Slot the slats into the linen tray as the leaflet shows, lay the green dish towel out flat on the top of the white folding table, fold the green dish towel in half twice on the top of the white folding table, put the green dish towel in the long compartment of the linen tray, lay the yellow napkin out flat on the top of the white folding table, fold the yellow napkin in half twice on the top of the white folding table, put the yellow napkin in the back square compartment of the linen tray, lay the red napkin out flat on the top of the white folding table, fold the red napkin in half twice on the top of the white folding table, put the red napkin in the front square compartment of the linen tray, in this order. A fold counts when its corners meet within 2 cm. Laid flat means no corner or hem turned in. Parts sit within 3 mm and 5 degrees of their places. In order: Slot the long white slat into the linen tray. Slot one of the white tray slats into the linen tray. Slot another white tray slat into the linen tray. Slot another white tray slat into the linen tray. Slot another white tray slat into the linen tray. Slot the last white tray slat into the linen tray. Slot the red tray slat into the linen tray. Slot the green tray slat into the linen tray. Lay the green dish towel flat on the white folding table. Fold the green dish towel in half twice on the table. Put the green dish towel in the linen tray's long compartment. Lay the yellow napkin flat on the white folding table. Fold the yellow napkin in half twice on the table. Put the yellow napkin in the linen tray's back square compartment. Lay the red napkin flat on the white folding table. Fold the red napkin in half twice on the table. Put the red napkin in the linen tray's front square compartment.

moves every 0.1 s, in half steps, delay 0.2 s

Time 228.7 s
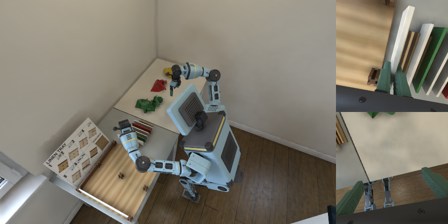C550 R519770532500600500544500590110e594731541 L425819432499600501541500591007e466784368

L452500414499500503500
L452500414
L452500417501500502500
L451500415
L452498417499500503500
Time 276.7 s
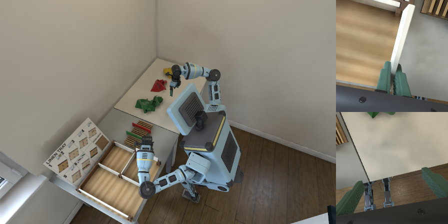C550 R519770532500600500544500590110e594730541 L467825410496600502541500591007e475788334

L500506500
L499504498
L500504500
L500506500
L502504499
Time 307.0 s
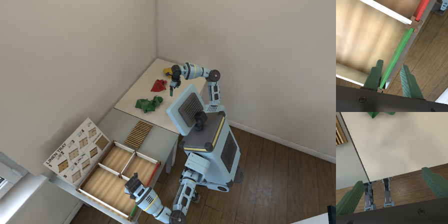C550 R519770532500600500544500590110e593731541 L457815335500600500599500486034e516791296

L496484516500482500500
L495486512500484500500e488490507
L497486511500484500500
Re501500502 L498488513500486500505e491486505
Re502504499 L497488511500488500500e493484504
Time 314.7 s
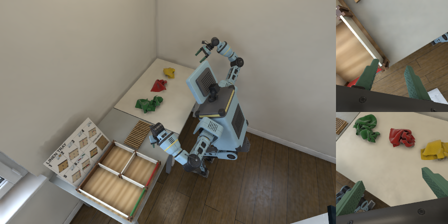C550 R578757638432571481466493594110e674762627 L488803418500600500595500532050e544776374

R493502511526462545500e502580524
R484502505527462547500e490580527
R473512509522468542500e475580529
R457542525504482527500
R438574536487492510500
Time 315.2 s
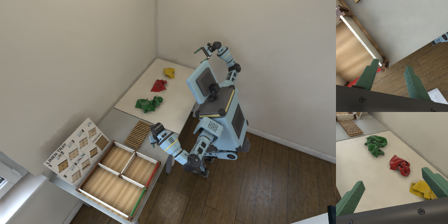C550 R574758642416544467448455572110e673784634 L488803418500600500595500532050e544776374

R422594534477496497500
R411596515477496493500e423564519
R399594494481494491500e414556515
R391592476485490486500e407546511
R387590462487488482500
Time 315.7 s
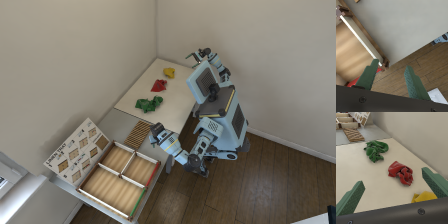C550 R552782647419538455443468575110e652804640 L488803418500600500595500532050e544776374

R388588447491488477500e397526498
R393584433498488473500
R400576424503488473500e398502488
R405570417507486473500
R413560414513486471500e400484480
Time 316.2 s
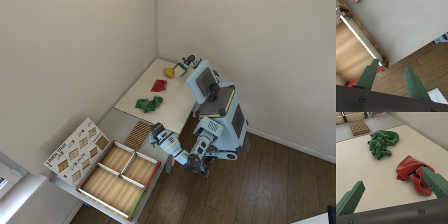C550 R522806630436551443428486568110e623811639 L488803418500600500595500532050e544775374

R420554415519488473500
R432546419523490475500e412472468
R440538421525490479500e419464464
R447534429528490481500
R454530437531492482500e430462460
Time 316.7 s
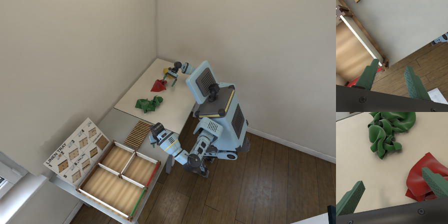C550 R501820607458574448418494557110e597804630 L488803418500600500595500532050e544775374

R459522445532494484500
R466514453532496488500e444456459
R471510462533496490500
R474504471532498491500e457460458
R476502475531498494500
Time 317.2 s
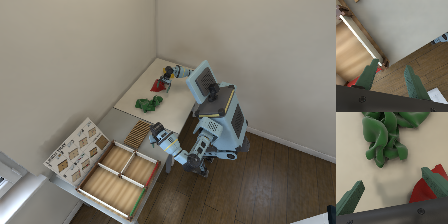C550 R490826592472592472414489550110e580794618 L488803418500600500595500532050e544776374

R479498480530500496500e469466463
R482496485527500496500
R485492490524500498500
R486492492522500499500e484476472
R488492495519502501500
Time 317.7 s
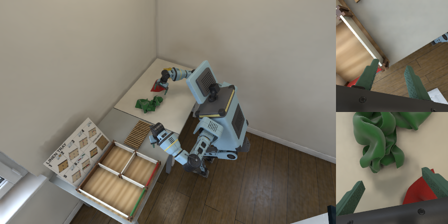C550 R485825587477597497413480545110e571785607 L488803418500600500595500532050e544776374

R491490496514502501500
R495490499512500500500
R496496498509500499500
hold
hold
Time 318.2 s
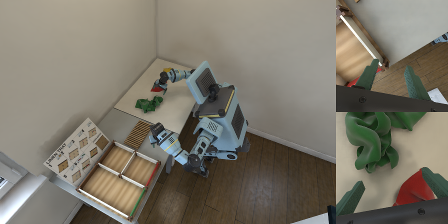C550 R483823586477597511413474543110e568782603 L488803418500600500595500532050e544776374

R498502501500500500460e502494499
R495514503500500500460
R489528504500500500460
R487540505500500500460
R486540504500500500464
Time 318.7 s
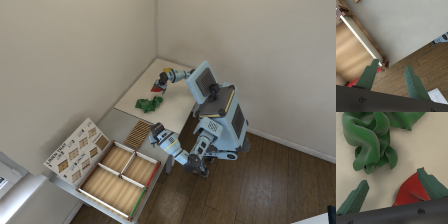C550 R481826587477597511413474543079e568782601 L488803418500600500595500532050e544776374

R487538505
R488536507
R490532506
R493530504
R495528503
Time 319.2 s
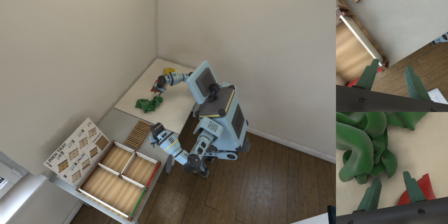C550 R478836588477597511413475543043e565788599 L488803418500600500595500532050e544776374

R495526503
R493526504
R493524504
R497516502
hold
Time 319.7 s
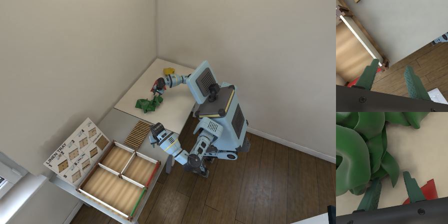C550 R476844589477597511413474543043e565792598 L488803418500600500595500532050e544776374

hold
R500502500500498500489
hold
R500500500
hold
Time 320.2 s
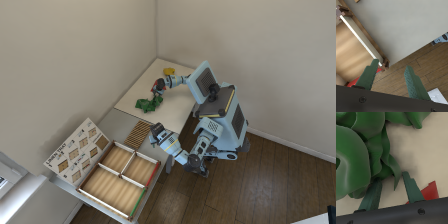C550 R476845589477597511413474542032e565793598 L488803418500600500595500532050e544776374

R500498500500502500490
R500500500
hold
hold
R500500500500498500490
hold
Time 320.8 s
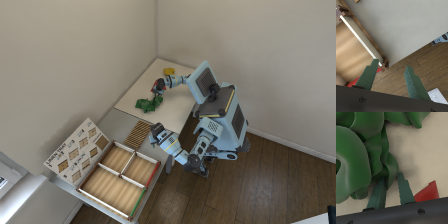C550 R476844589477597511413474543022e564793598 L488803418500600500595500532050e544776374

hold
hold
R500500500500502500494
R500500500500502500494
R500500500500500500495
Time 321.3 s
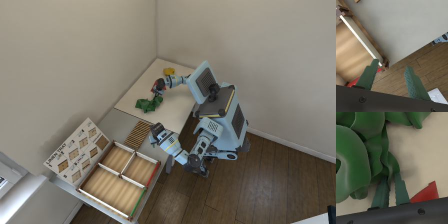C550 R476844589477597511413474542002e565793598 L488803418500600500595500532050e544776374

hold
hold
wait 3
R502482496
R504462495e501472502
R508452493
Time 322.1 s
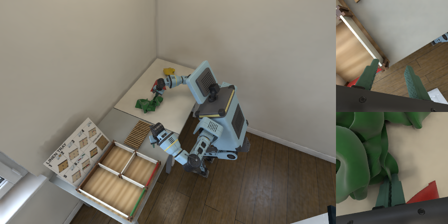C550 R476844589477597511413475542002e565792598 L488803418500600500595500532050e544776374

R510450489
R510448489
R508448490
R508446490
R508446490
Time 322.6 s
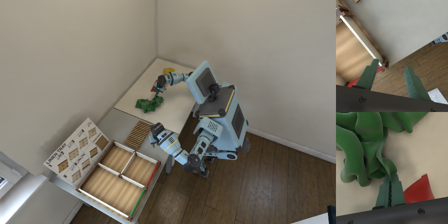C550 R478830587477597511413474542002e566784599 L488803418500600500595500532050e544776374

R507446489
R508446486498500501500
R508438482495498507500e511466507
R507428477489498513500
R506422475486498515500
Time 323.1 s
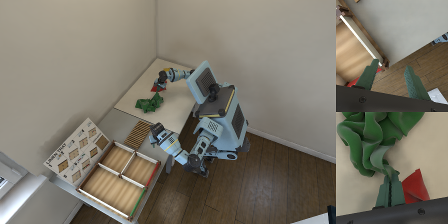C550 R481815583476596510413474542002e567776599 L488803418500600500595500532050e544776374

R507422473486498515500
R507422473486498515500
R506420471486496515500
R505418474486496515500e517468506
R505418474487498517500
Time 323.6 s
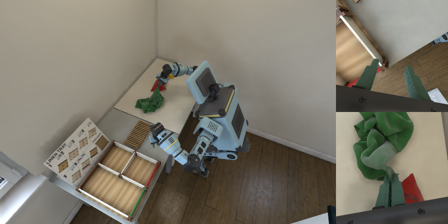C550 R483793576462592497417467544002e572769603 L488803418500600500595500532050e544776374

R507416477487498517500
R508416479486498515500
R509414481484498516500
R509414481483496519500
R509416483483496519500e517476506
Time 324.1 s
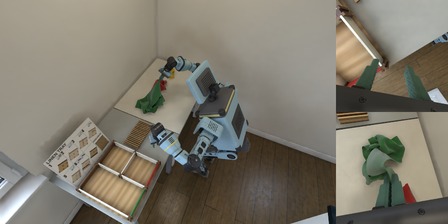C550 R485770569449584484421461547002e576761603 L488803418500600500595500532050e544776374

R510416485482496520500
R509414488482496520500
R508414490482498520500
R510412489483498522500
R511412487483496522500e513482499
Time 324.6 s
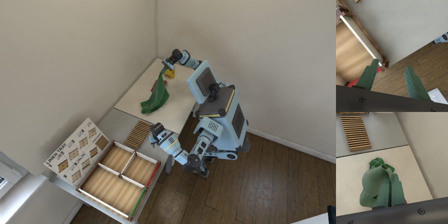C550 R488746565436570469427456552002e579756604 L488803418500600500595500532050e544776374

R513414486480496521500
R514414485480496521500
R515414489483496522500
R514416492483498522500
R513414490482498520500e512480493
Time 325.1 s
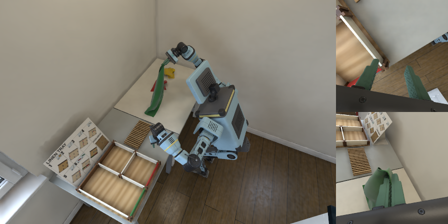C550 R491722562425549456434452558002e582751604 L488803418500600500595500532050e544776374

R515412489482496520500
R517414490482496520500
R516424491483498519500
R511438491487498514500
R506456494490498511500
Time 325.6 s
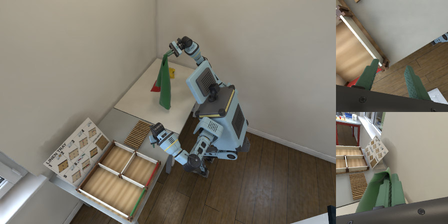C550 R496699559419526447442451564002e584746601 L488803418500600500595500532050e544776374

R502478496
hold
hold
hold
hold
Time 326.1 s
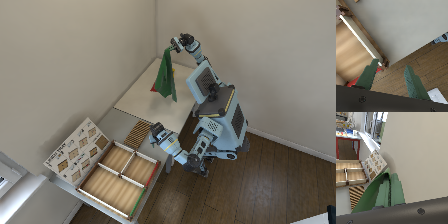C550 R497691558419518445444451567002e584745599 L488803418500600500595500532050e544776374

hold
hold
hold
hold
hold
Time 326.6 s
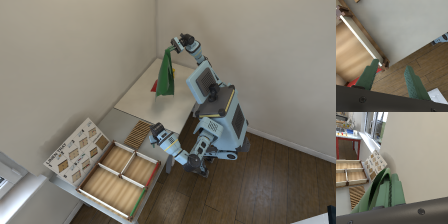C550 R497691558419518445444451567002e584745599 L488803418500600500595500532050e544776374

hold
hold
hold
hold
hold
